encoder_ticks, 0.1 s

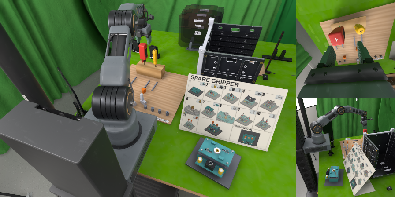R joints -15 56 54 -4 61 22, 678 157 276, 16 -2 -99, -9 -100 0, 60. Torso joints 592. Base. Camera -291 -300 851, 63 31 -71, 37 -93 -7
1875,2686,2659,2004,2748,2300,60,592,0,0,2048

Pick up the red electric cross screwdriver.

1859,2790,2480,2009,2817,2276,60,592,0,0,2048
